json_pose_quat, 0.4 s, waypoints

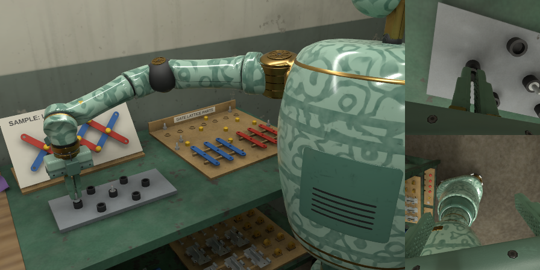R 344 -201 332, 0 0 -100, 0 -100 0, 110. L -290 651 57, 0 0 -100, 93 -38 0, 7. Base. Camera -804 -140 628, 74 53 -42, 57 -82 -3
{"right": {"position": [0.344, -0.201, 0.332], "rotation": [0.000, 1.000, 0.000, -0.001], "gripper": 0.110}, "left": {"position": [-0.290, 0.651, 0.057], "rotation": [0.001, 0.829, 0.559, 0.000], "gripper": 0.007}, "base": [0.000, 0.000, 0.000]}

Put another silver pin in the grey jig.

{"left": {"position": [-0.289, 0.651, 0.054], "rotation": [0.000, 0.829, 0.559, 0.000]}}
